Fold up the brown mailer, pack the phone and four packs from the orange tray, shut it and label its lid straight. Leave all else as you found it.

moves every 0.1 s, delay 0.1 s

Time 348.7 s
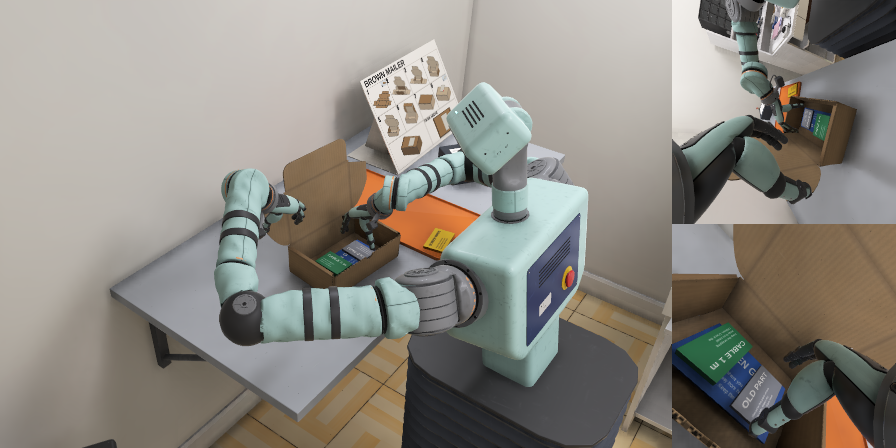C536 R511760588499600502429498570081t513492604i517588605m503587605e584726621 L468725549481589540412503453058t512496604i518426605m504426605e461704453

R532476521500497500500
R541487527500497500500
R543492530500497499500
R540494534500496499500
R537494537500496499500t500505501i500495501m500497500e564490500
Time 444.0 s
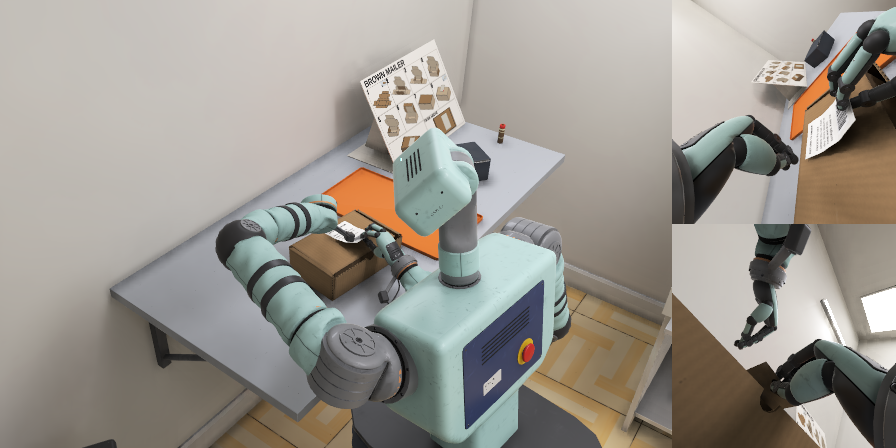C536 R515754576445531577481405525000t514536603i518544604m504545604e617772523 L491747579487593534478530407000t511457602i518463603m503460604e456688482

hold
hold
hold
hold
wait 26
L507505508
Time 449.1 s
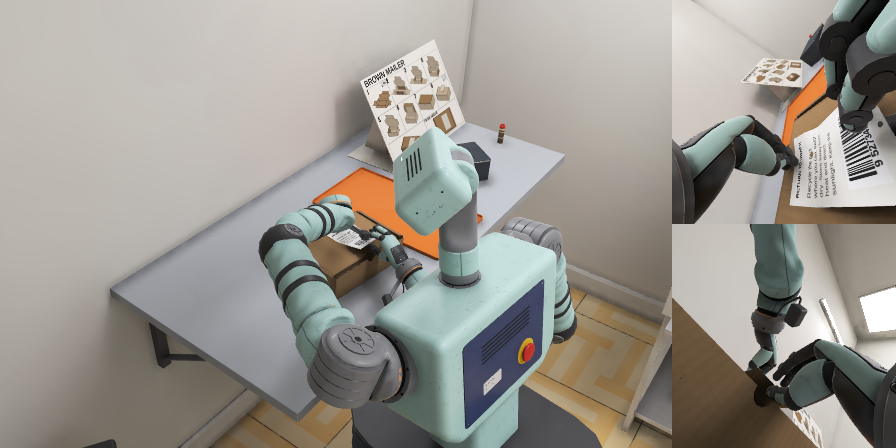C536 R519754572445532578481405526009t515527604i518548604m504549604e619771521 L500757593487593534478530407000t511455601i517466602m503460604e473698493

R530487499 L500501499
R532482513t499503499 L501497498
R533478524e529476511 L502493496
R530478527e526475513 L509493490
R525481524e519480510 L515497484
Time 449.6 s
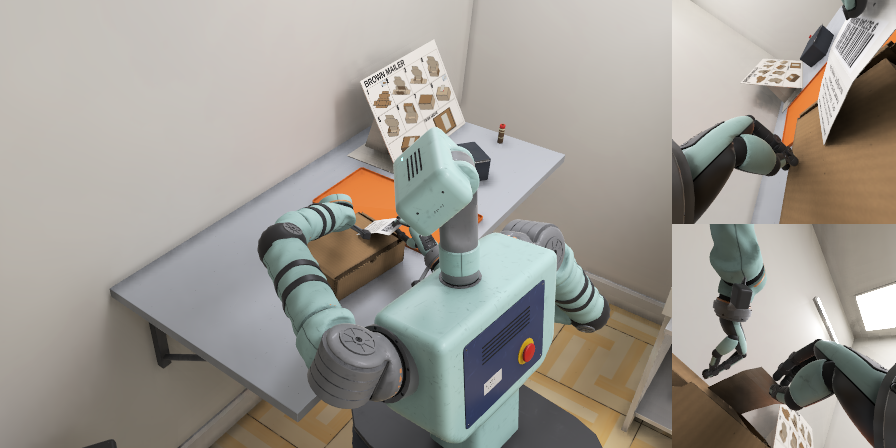C536 R536746578445532577481405526004t513532603i518548604m504549604e635761520 L500756592486593533478530407000t511455600i517465602m503460604e473697492

R515487514t500500501e510489506 L511502486
L504506493
L500504497
Rt501499500
L501497498
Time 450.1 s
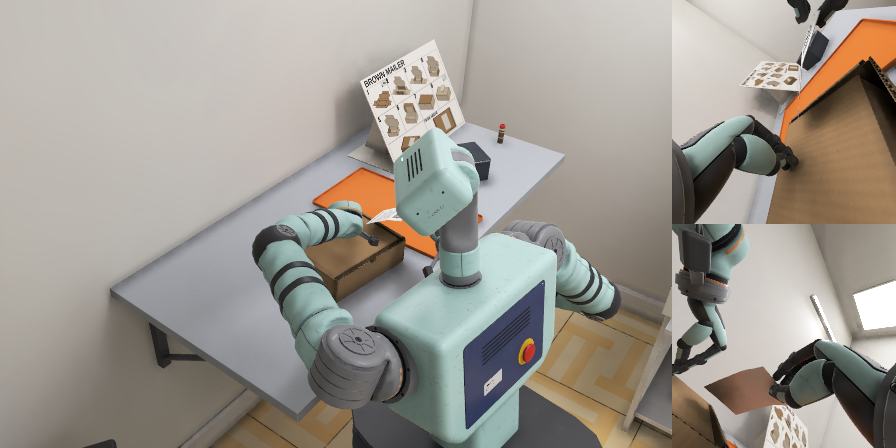C536 R541742583445532577482405526005t513532604i518548604m504549604e640756523 L504757588486593534478530407000t511454600i517465603m503460604e470698491

L503493496
L510493489
L515497483
L511502487
L505506494
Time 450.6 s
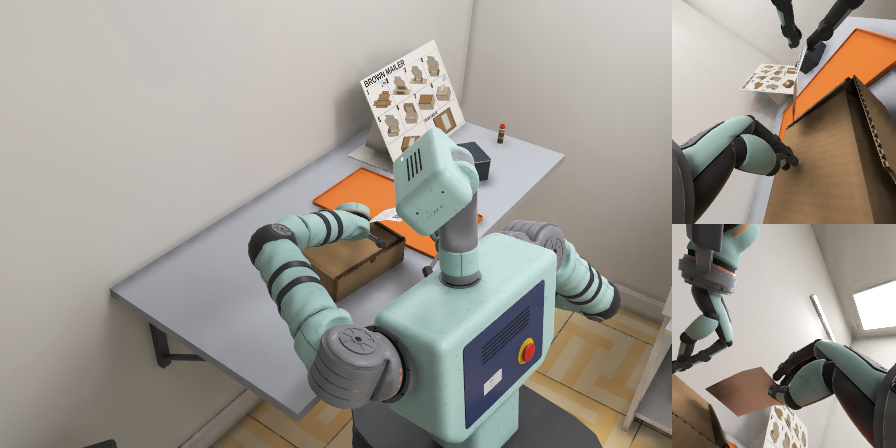C536 R541742584445532578482405526005t514531603i518548604m504549604e640756523 L509756583486593534478530407000t511454600i517465602m503460604e468697491

L502505497
hold
L501497498
L503493496e501493500
R500498499 L509493489e500493500
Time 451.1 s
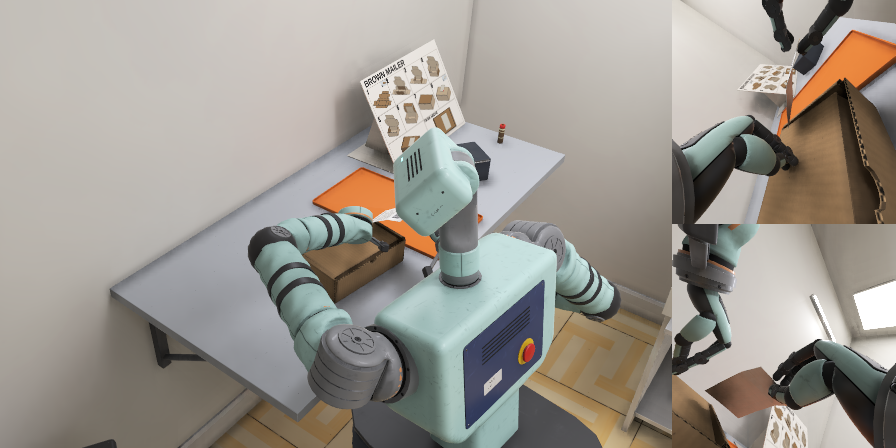C536 R541742584445532578482405526005t514531603i518548604m504549604e640756523 L510757583487593534478530407000t511454600i517465602m503460604e468698490

L515497483e498498499
L511502487e499504500
L505506494e502505501
L502504498e502504501
L500500498
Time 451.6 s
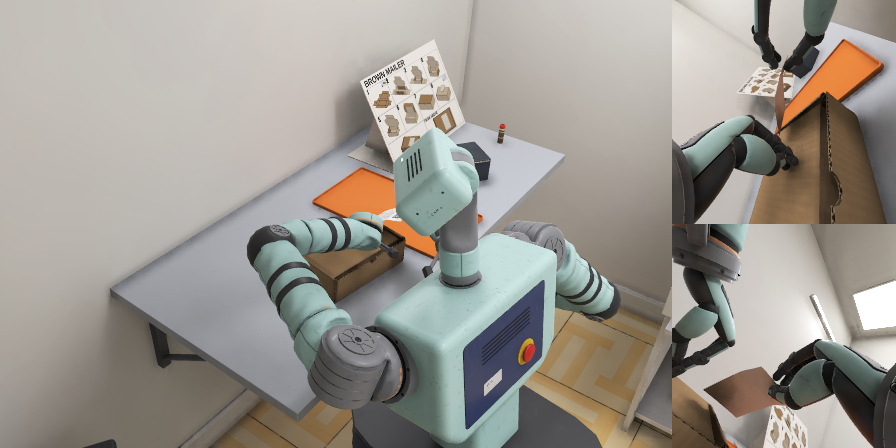C536 R541742584445532578482405526005t514531603i518548604m504549604e640756523 L515758578486593534478530407000t511454600i517465602m503460604e468697490

L500495498
L500489499
L500490499
hold
hold
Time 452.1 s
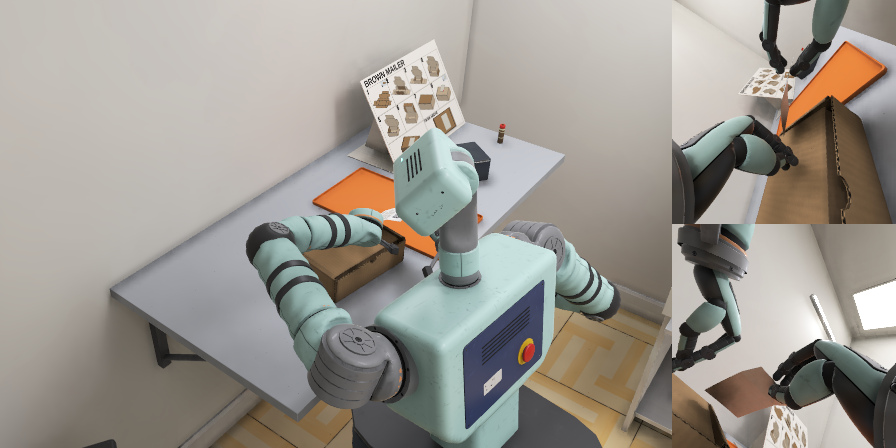C536 R541742584445532578482405526005t514531603i518548604m504549604e640756523 L515755578486593534478530407000t511454600i517465602m503460604e468695490

hold
hold
L499486491t506479486i498514491m501508495
L497474483t503498498i500498499m501496499
L487473473t501522504i502479504m500482502e478477484
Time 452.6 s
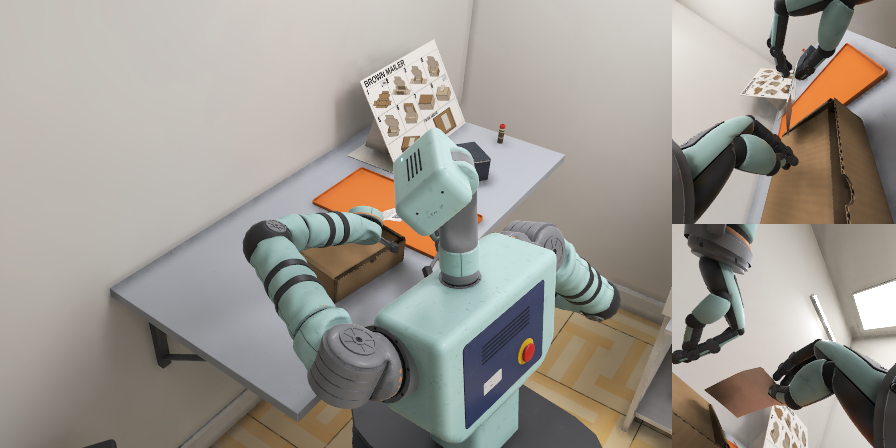C536 R541742584445532578482405526005t514531603i518548604m504549604e640756523 L514752576487593534478530407000t512454600i517465602m505460604e466694489

L476476465t500530505i502475504m500479502e469475475
L470478461t501531506m500483502
L469479460t502529506i501476505m500487501
L471481462i499489501
Rt499499501 L474483466i499495500
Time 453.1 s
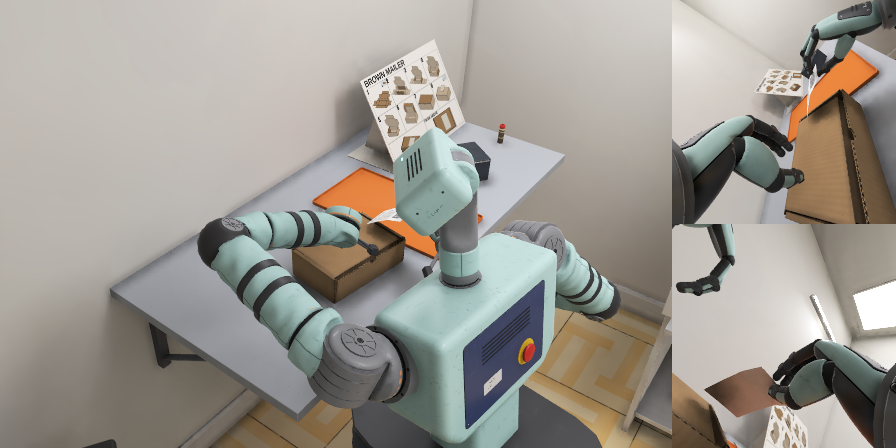C536 R541742584445532578482405526005t514531603i518548604m504549604e640756523 L500739557487593534478531407030t513482605i519441605m504438605e450682475

L480486473e483484472
L486490481
L493494490
Rt500501499
hold
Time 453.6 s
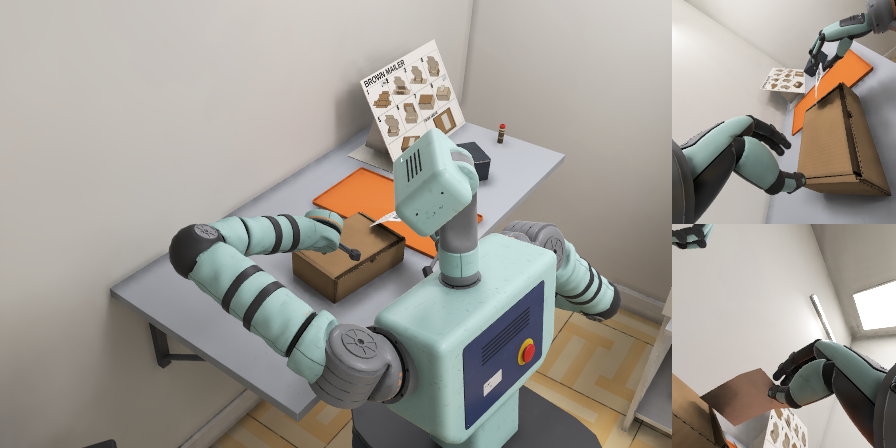C536 R541742584445532578482405526007t513530604i518548604m504549604e640756523 L492734547487593534478531407035t513485604i518437606m504437605e441676463

Rt501501499
hold
hold
hold
hold
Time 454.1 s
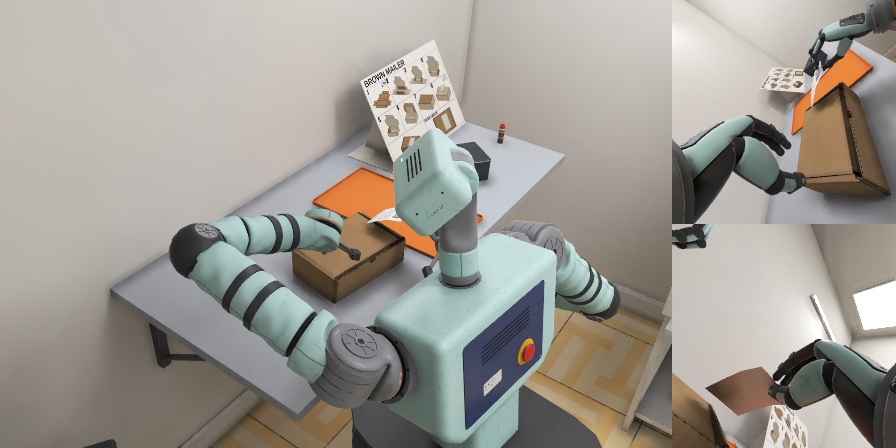C536 R541742584445532578482405526005t514531603i518548604m504549604e640756523 L492735547486593534478530407035t513485604i518437606m504437605e441676463

hold
hold
B498500497
B490500485
Rt500499500 L501498497 B480499469
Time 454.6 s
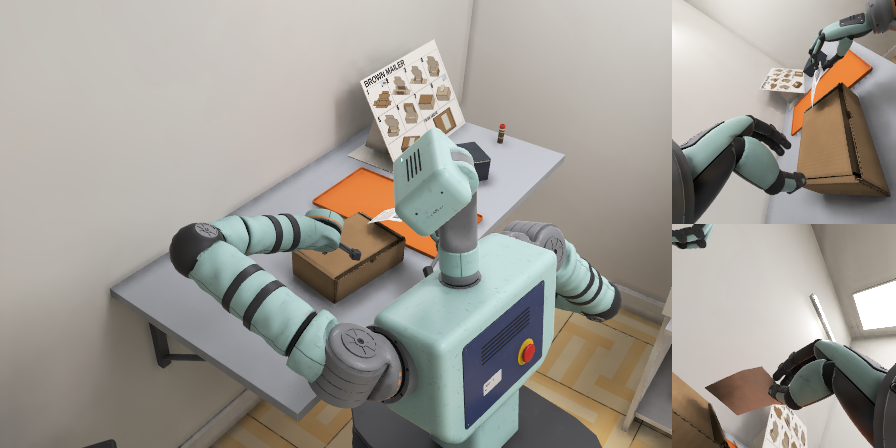C536 R542742584446532578482405526005t514531603i518548604m504549604e641756522 L493735547487593533478530407035t513485604i518437606m504437605e442676463

B475499459
B476499462
B485500476
hold
Rt500500501
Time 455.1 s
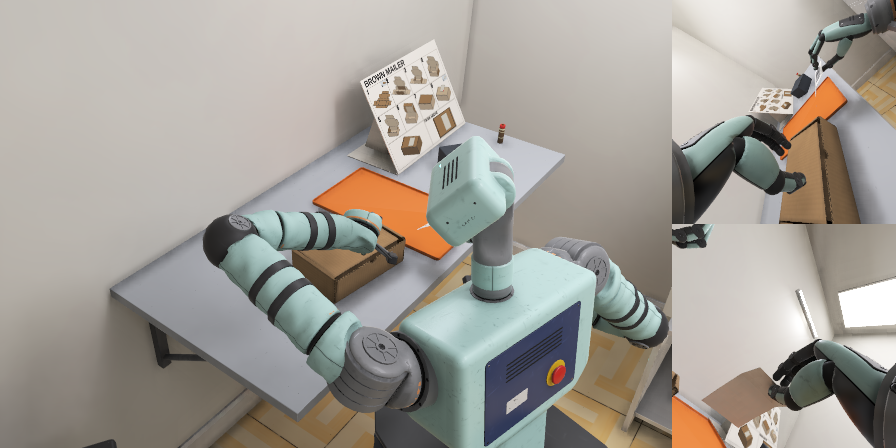C536 R568741575455531584486405527006t514530603i518548604m504549604e657756504 L515734545490593535467530411035t513485604i518437606m504437605e452676469

hold
Rt500501500
Rt500501500
hold
hold
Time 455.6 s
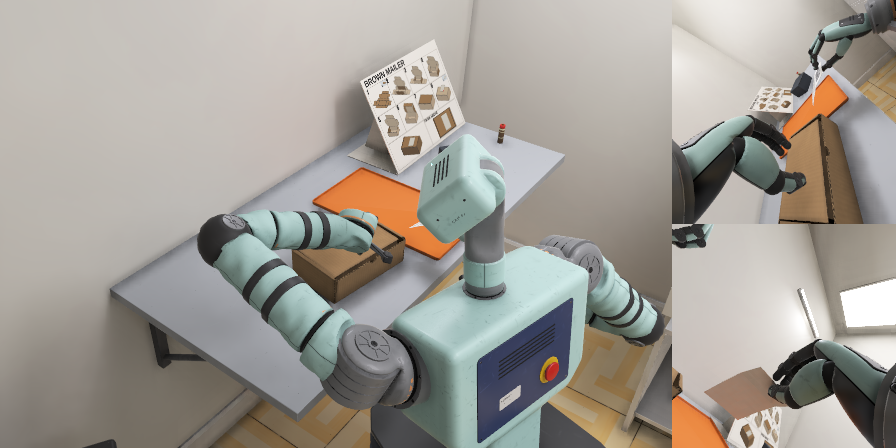C536 R566742577455532584485405528006t514530604i518548604m504549604e657756504 L513734546491593535467530411035t513485604i518437606m504437605e451676469

hold
hold
Rt500500499
hold
hold
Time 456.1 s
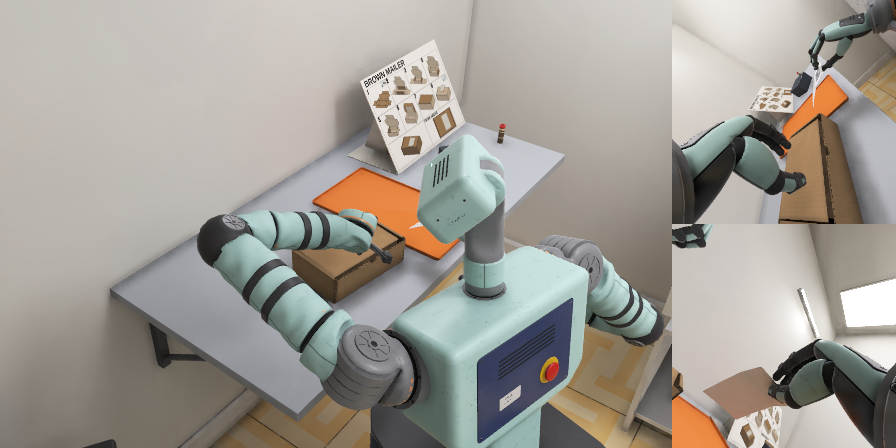C536 R565742577455532584485405528005t514531604i518548604m504549604e656756504 L512735546491593535467530411035t513485604i518437606m504437605e451676469

hold
hold
hold
R488498498499499501500 L497500504t500498500i500502500m500501500
R475498498498497503500 L493503509500499500500t500495500i500506500m500505500
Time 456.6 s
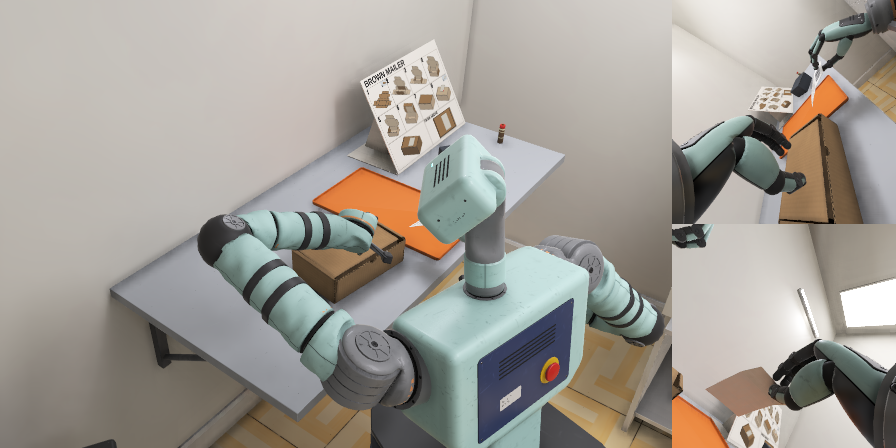C536 R565742577455532584485405528005t514531603i518548604m504549604e656756504 L512735546491593535467530411035t513485604i518437606m504437605e451676469

R463498499498496504500 L489506514500498500500t500495500
R455497499497495504500t499500501e464519524 L486507518t500495500i500506500m500505500
R452497498496494505500e461518525 L484508521501498500500t500496500i500506500m500505500
R450497497496494505500e457517521 L482509523501498500500t500496500i500506500m500505500
R450498498496494505500e454515518 L482510524500498500500t500496500i500506500m500505500
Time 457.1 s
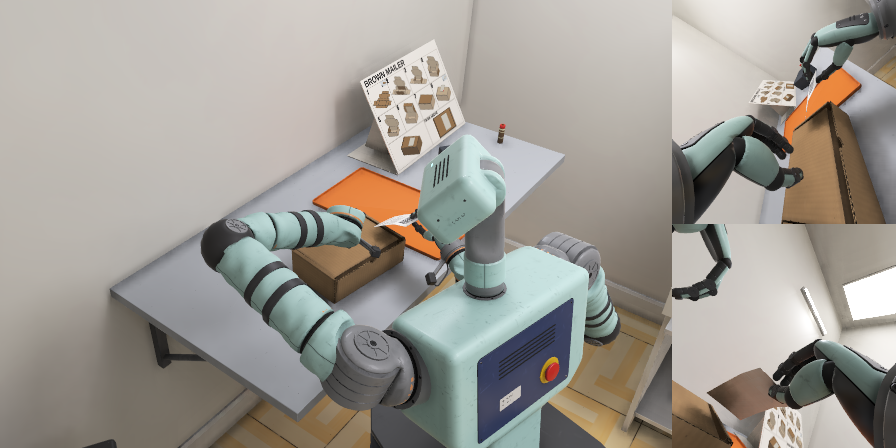C536 R542742577446532578491406532006t513530604i518548604m504549604e640766514 L505739557490593534470530409021t513478604i518446606m504444605e452680471

R450497498496494505500e455511516 L482509524501497500500t500496500i500506500m500505500
R451499498496494505500e456509514 L482509524501497500500t500496500i500506500m500505500
R456502498496494505500t501500499e461506510 L483509523501498500500t500496500i500507500m500505500
R473509497e477504502 L486507520501498500500t500496500i500506499m500505500
R491515497 L488505516t500495500m500505500
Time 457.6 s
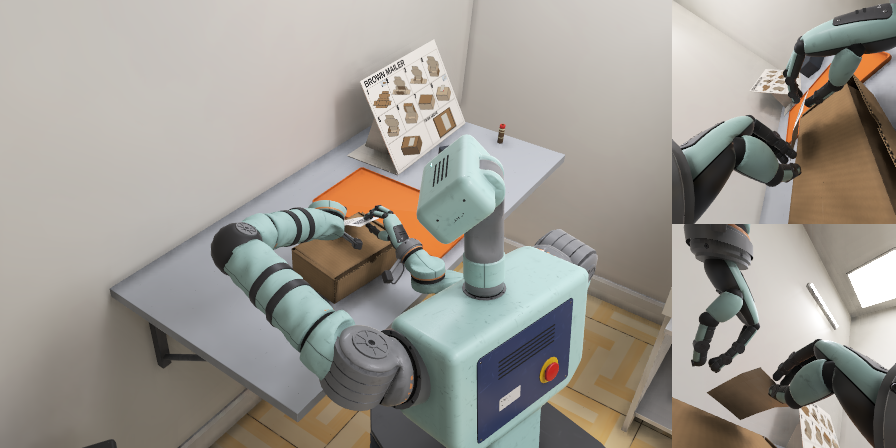C536 R516743576436532570496408538005t513531604i518548604m504549604e616772521 L495745571489593534474530408007t513472604i518455606m504452605e455685476

R501515496 L492504511500499500500t500495500m500505500
R505513495 L494502508t500495500m500504500
R505512495 L497500504501499500500t500495500
R503511495 Lt500498500m500501500
R501506497 Lt501489496i499507498m500504498
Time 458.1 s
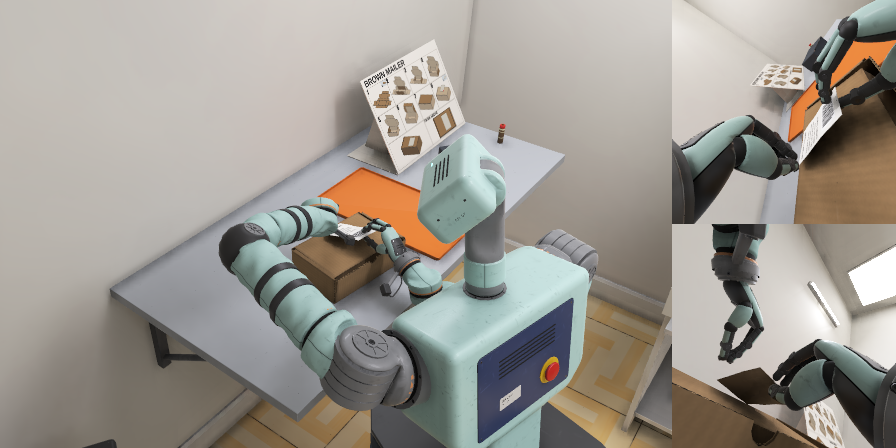C536 R516751574435532569496408538006t514530603i518548604m504549604e616774517 L492748576488593534476531408000t513467605i518457605m504458605e458687479

Rt500500501 Lt503476489i498516493m500508496
R501499499 Lt505466479i497524486m501512493
Lt506466478i497525485m501511493
Rt500501500 Lt507470480
Lt507470479
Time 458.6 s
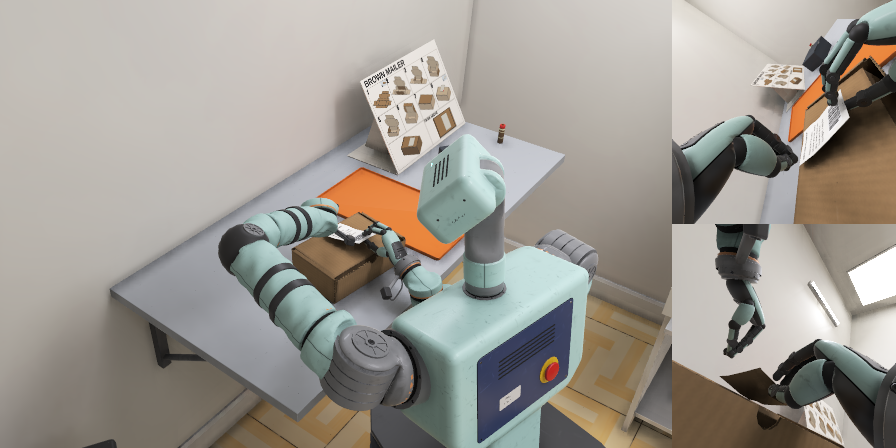C536 R516753574435532569496408538006t514530604i518548604m504549604e616774516 L492748576488593534476531408000t511459602i518462604m503461604e458688479

hold
R501498499
hold
Lt507471480
Rt500500499
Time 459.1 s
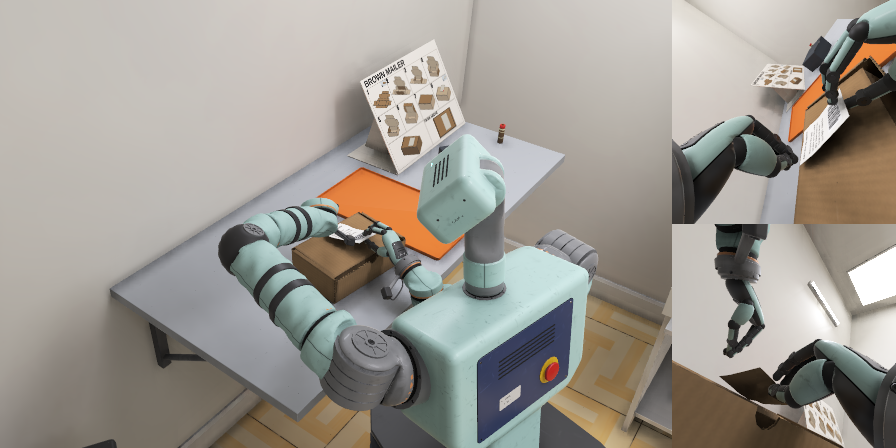C536 R517753574435532569496408538005t514531604i518548604m504549604e617774516 L492748576488593534476531408000t511459602i518462604m504461604e458688479

hold
Rt499497501i499498501m500497501
Rt499501500i499501500m500501500
Rt500506499i499498499m500501500
Rt501510497i500497498m500500499
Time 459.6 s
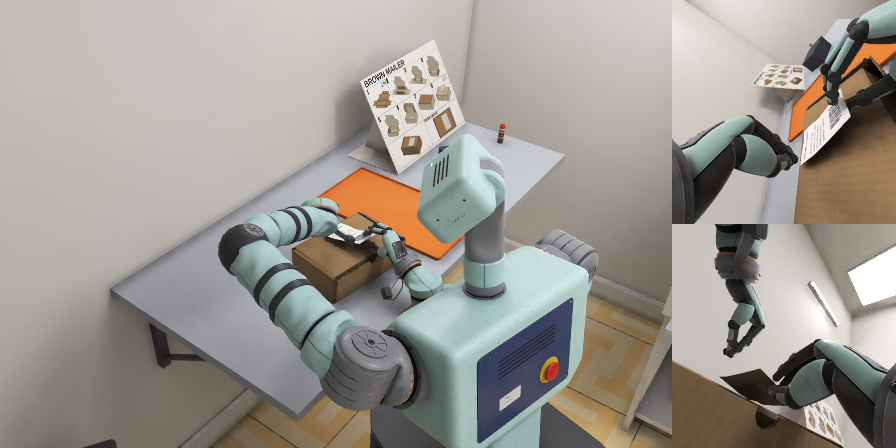C536 R517753574435532569496408538005t513531604i518548605m504548604e617774516 L492748576488593534476531408000t511459602i518462604m504461604e458688479

Ri500497499
Ri500497499
Rm500498500
Rt500503499
R500499499499500502500
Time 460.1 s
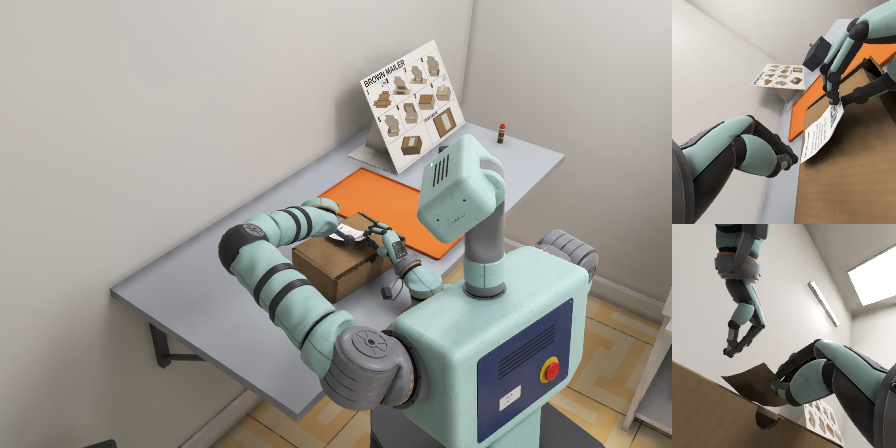C536 R517753574435532569496408538000t514536602i518546604m504548604e617774516 L492748576488593534476531408000t511459602i518462604m504461604e458688479

R501500499497501504500t500504499i500497499
R501500498496502505500
R501500497495502505500 L501498498
R501500497495501505500i499496499m500498499
R500499497495501505500
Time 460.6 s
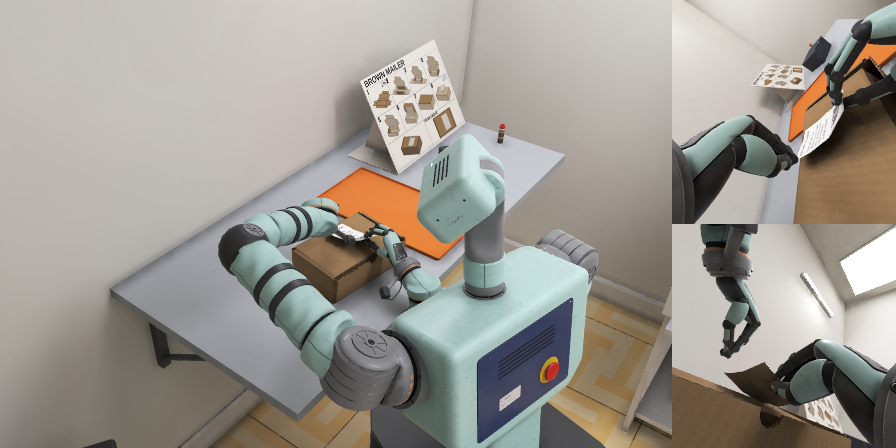C536 R517753574435532569504411545000t514537603i518546604m504548604e615776513 L492747576488593534476531408000t511459602i518462604m504461604e458688479

R500499498497501504500
R500499499499501502500t500505499 L500499499
hold
Rt501505498
Rt501506498i500495499m500498500
